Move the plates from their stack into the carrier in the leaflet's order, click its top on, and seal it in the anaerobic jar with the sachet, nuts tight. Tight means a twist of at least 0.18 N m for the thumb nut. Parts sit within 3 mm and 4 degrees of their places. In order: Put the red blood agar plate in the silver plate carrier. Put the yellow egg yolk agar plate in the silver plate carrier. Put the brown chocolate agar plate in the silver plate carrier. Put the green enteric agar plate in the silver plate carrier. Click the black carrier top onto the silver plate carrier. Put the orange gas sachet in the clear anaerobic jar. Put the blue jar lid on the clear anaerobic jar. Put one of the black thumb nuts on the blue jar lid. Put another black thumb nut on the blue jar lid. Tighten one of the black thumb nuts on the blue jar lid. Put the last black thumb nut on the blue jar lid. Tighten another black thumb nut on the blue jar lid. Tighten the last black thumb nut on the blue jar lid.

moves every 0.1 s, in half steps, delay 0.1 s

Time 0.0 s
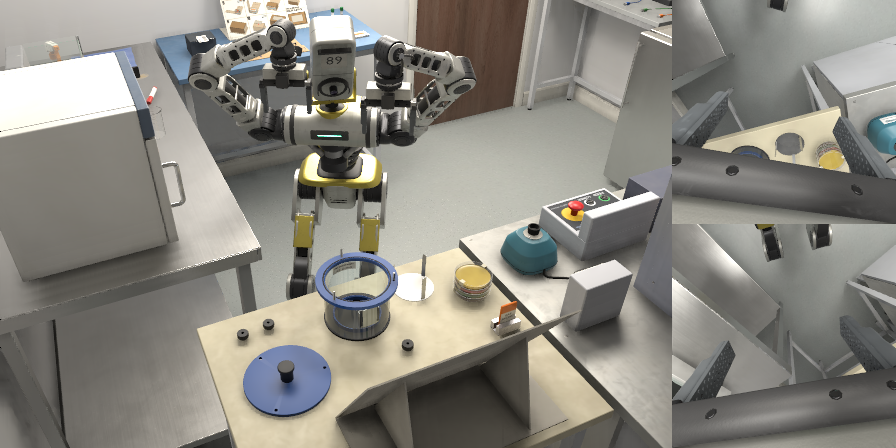C536 R461692642500600500599500488110e403671666 L528693610500600500599500488110e578672650

hold
R500496500 L500496500
R500488500e500488500 L500488500e500488500
R500474500e498474500 L500474500e500474500
R500462500e500462500 L500462500e500462500
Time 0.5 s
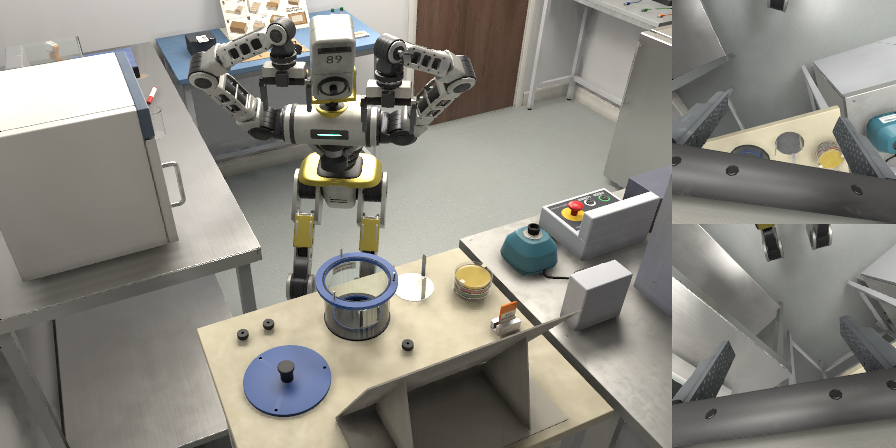C536 R462689642500600500599500488110e403668666 L528690610500600500599500488110e578669650

R500454500e502458500 L500454500e498458500
R500450500e504456500 L500452500e496456500
R500452500e504456500 L500452500e496456500
R500458500e500458500 L500456500e498458500
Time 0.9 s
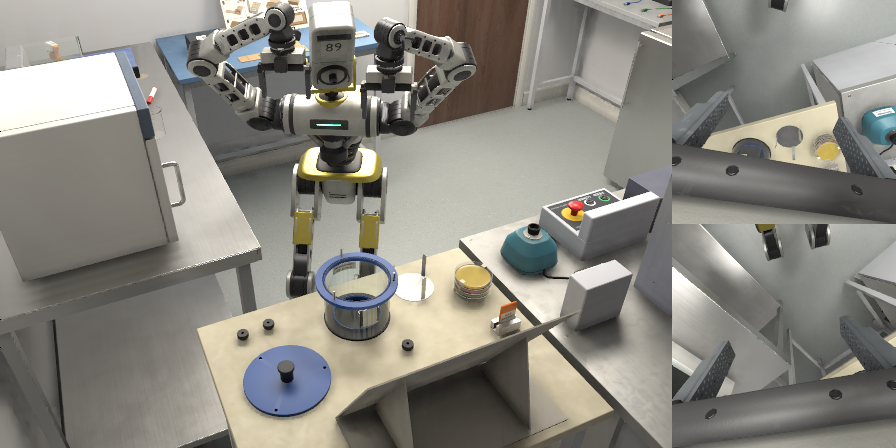C536 R461678642500600500599500488110e404659666 L528679610500600500599500488110e577660650

R500460500e500458500 L500458500e500458500
R500458500e500458500 L500460500e500458500
R500458500e500458500 L500458500e500458500
R500458500e500458500 L500458500e500458500
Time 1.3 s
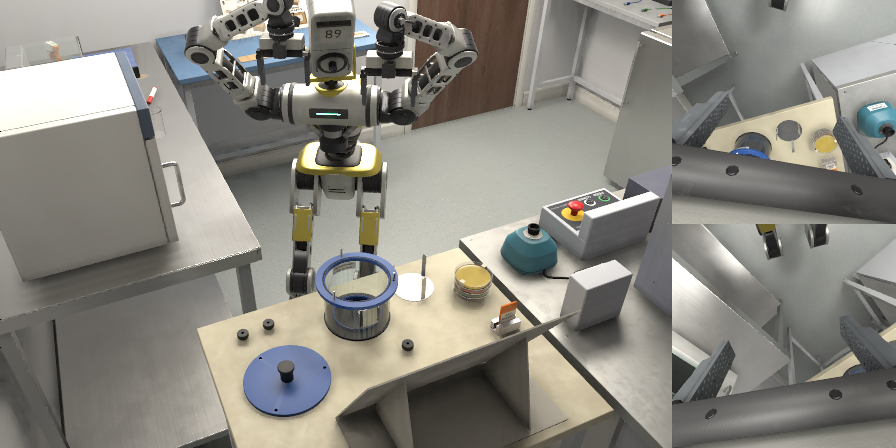C536 R461669642500600500599500488110e404650666 L528670610500600500599500488110e577651650

R500460500e500458500 L500460500e500458500
R500460500e500460500 L500462500e502460500
R500460500e500460498 L500460500e500460500
R500460500e498460498 L500460500e500460500
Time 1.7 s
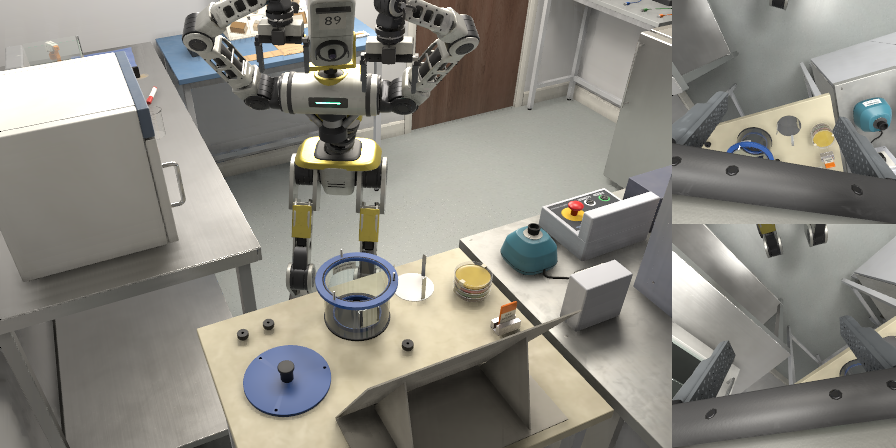C536 R461660642500600500599500488110e404641666 L528661610500600500599500488110e577642650

R500460500e500460500 L500458500e500460500
R500462500e500460500 L500460500e502460500
R500468500e496460500 L500468500e504462498
R500480500e494470499 L500480500e508470499
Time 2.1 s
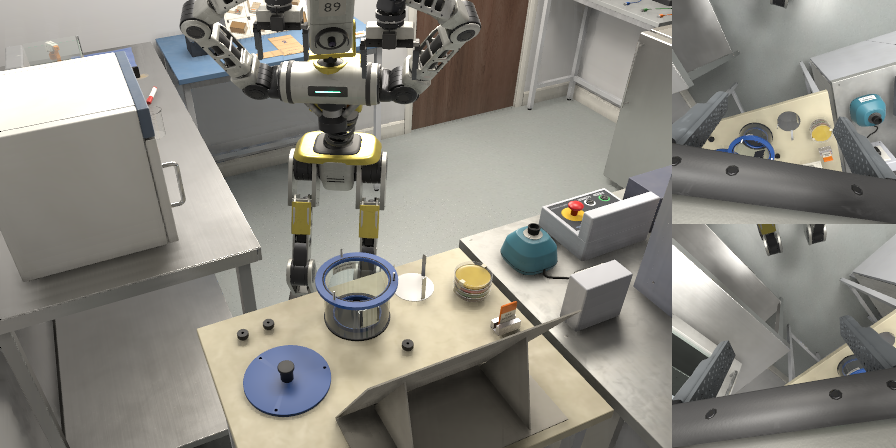C536 R461652642500600500599500488110e403632666 L528653610500600500599500488110e577633650

R500492500
hold
hold
hold
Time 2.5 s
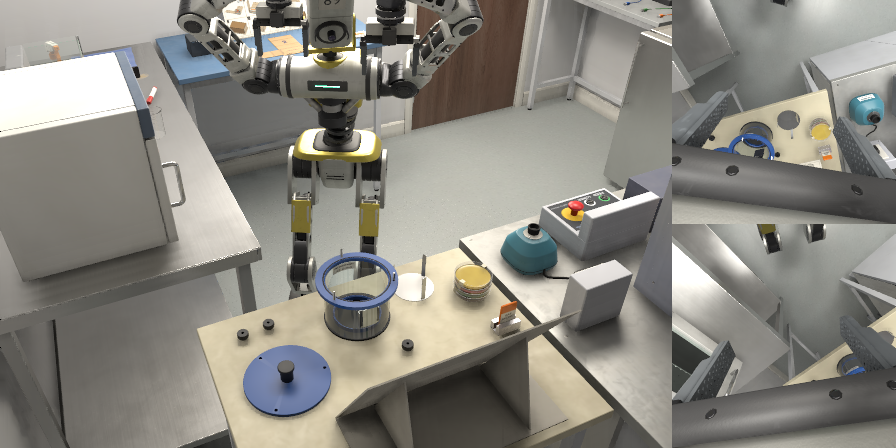C536 R461651642500600500599500488110e403630666 L528652610500600500599500488110e578632650

hold
B503500502
B511500508
B521500516
B532501524
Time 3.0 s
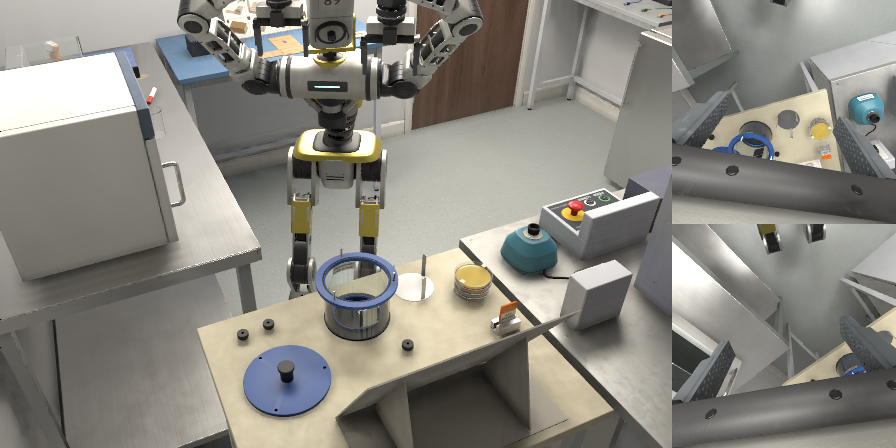C536 R462651639500600499599500489110e403630659 L529652609500600500599500490110e579631648

B542501531
R502500496 B550502538
L502500498 B557502543
B562503547
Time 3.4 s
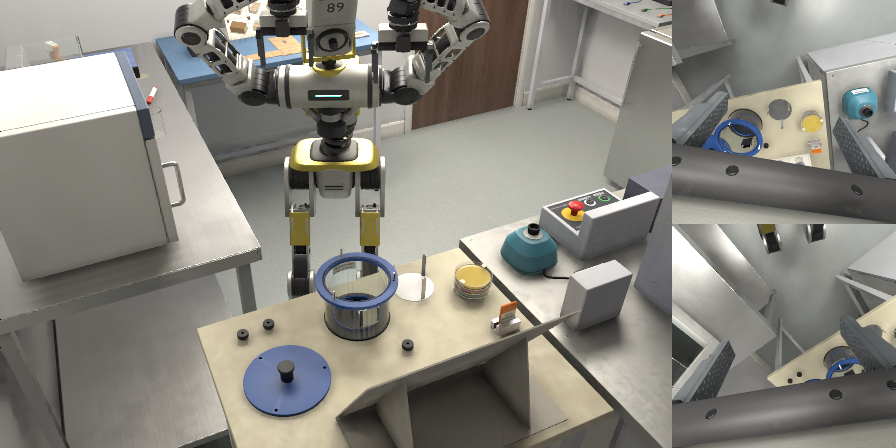C536 R467651617500600500600500499110e407630629 L537652594500600500600500500110e583632637

B565503549
B567503551
B567503551
B566503550
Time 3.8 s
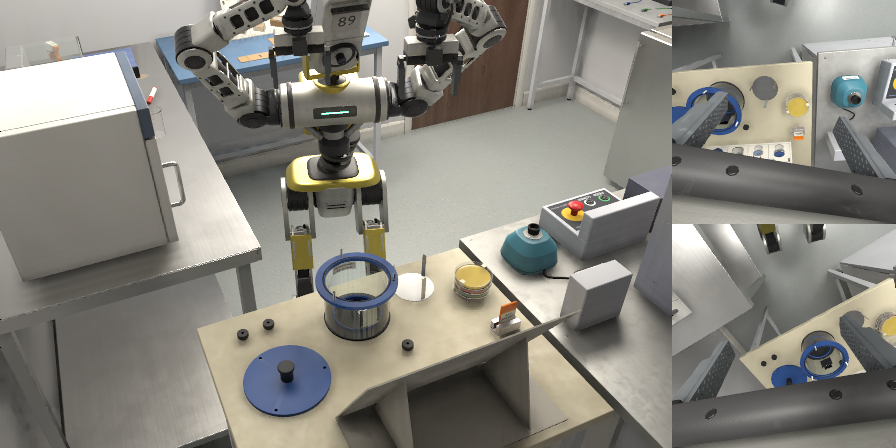C536 R479651586500600500599500514110e418630588 L552652573500600500599500515110e591632623

B563503547
B558502543
B550502538
B542502533
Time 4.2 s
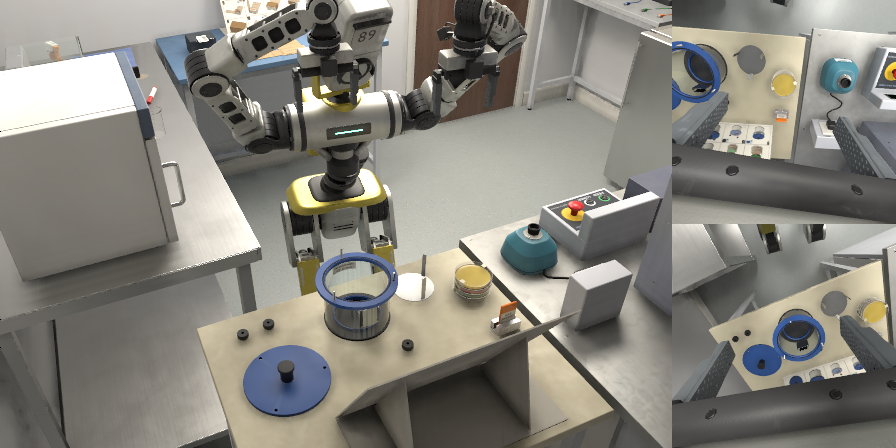C536 R495651558500600500596500528110e433630555 L569652556500600500596500528110e599632611

B534501526
L500500502 B524500518
R496500502 L496500500 B513500510
B504500506
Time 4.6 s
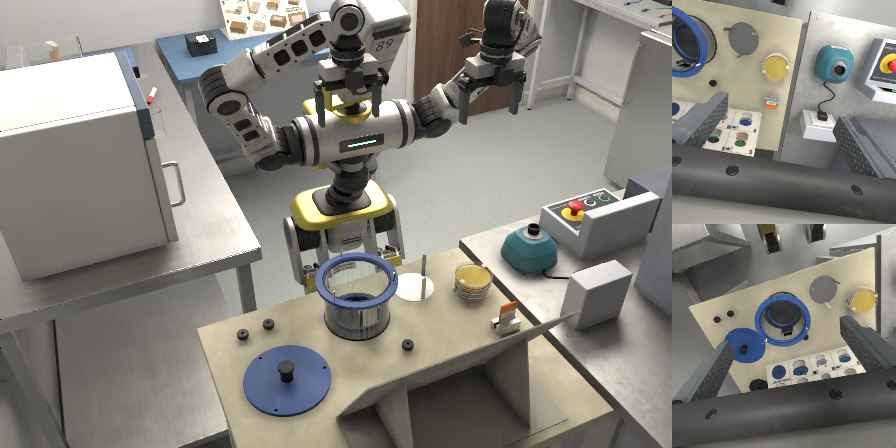C536 R504651546500600500594500534110e441630540 L578652548499600500594500535110e604632607

B500500512
B499500525
R502500498 L504500500 B500500540
B500500553
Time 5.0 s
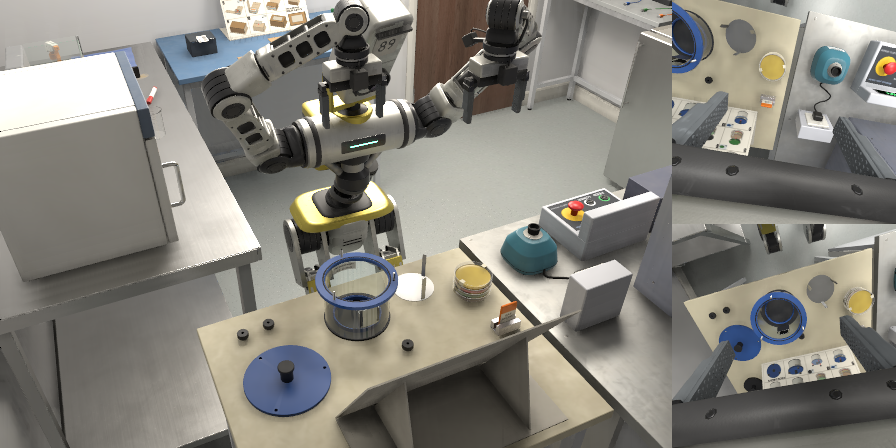C536 R507651546501600500592499539110e446630536 L581652553500600500592500540110e604632614

R502500500 B500500562
B500500569
B501500573
R502500500 B501500574
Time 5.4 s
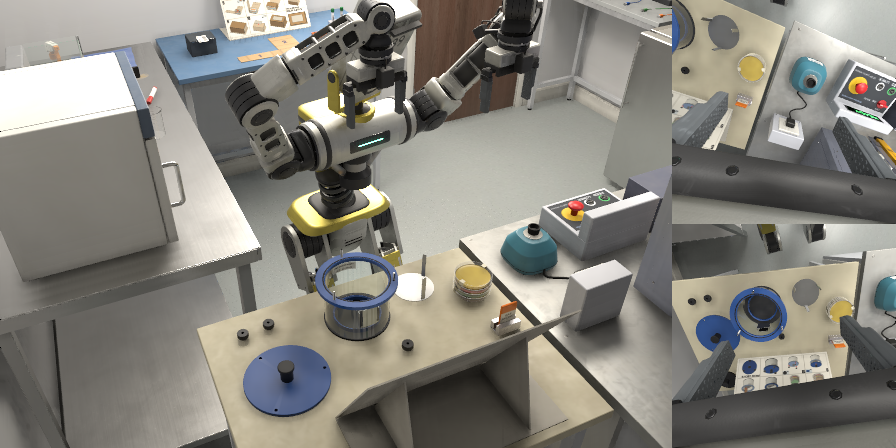C536 R521651548500600500583500556110e463630527 L592652569500600500583500556110e602632635

B500500572
L500500502 B500500567
B500500558
B500500548
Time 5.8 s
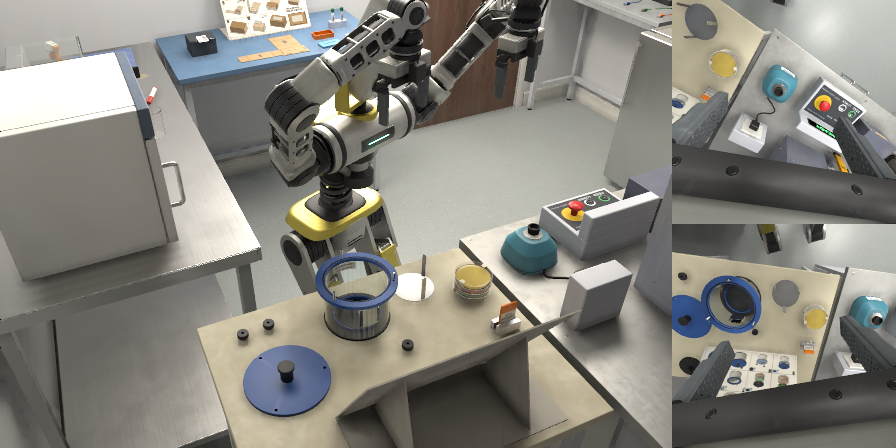C536 R535651554500600500569500572110e482630521 L600652589500600500569500572110e596632654

B500500535
R498500500 L498500498 B500500521
hold
R498500498 L498500496
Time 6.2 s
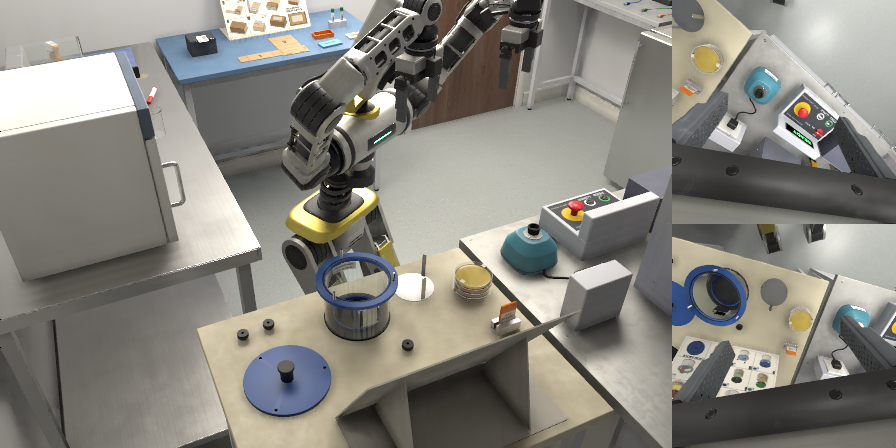C536 R540651557500600500562500578110e489630519 L602652598500600500562500579110e593632661

hold
hold
hold
L497512492500502500500
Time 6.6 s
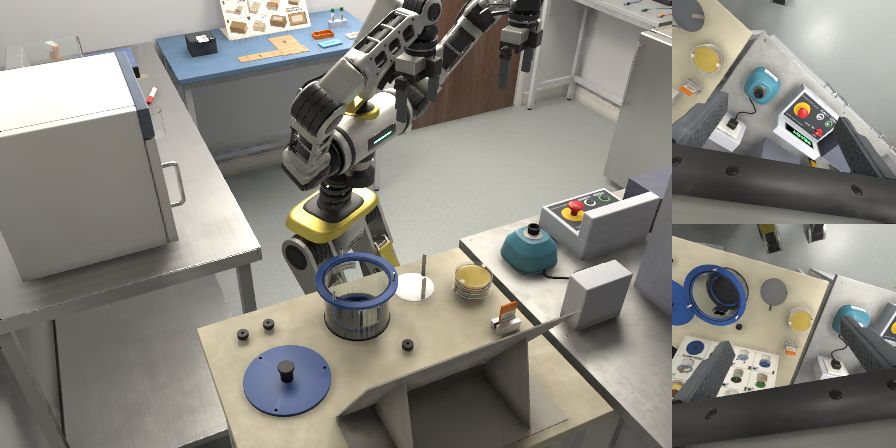C536 R540651557500600500563500578110e489630519 L601652597500600500562500578110e593632661

L492528481500504500500
L487550467500508500500
L482566452500512500500
L477580446500514500500e515510473
